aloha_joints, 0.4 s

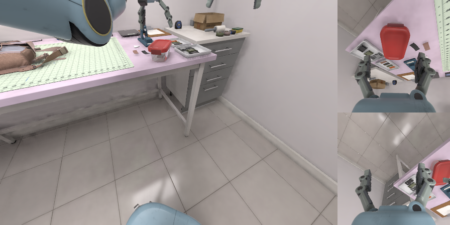R joints 94 -21 11 2 -105 22, 633 1 212, -4 0 -100, 0 100 0, 104. L joints 62 4 61 2 -99 5, 717 277 144, 39 2 -92, -11 99 -3, 104. Torso joints 456. Camera 150 26 235, 66 23 -72, 33 -95 0
[1.090, 0.062, 1.063, 0.034, -1.721, 0.082, 1.00, 1.644, -0.373, 0.185, 0.034, -1.826, 0.381, 1.00, 0.456]

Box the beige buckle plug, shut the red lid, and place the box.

[1.067, 0.063, 1.181, 0.038, -1.823, 0.086, 1.00, 1.645, -0.373, 0.184, 0.033, -1.824, 0.381, 1.00, 0.456]
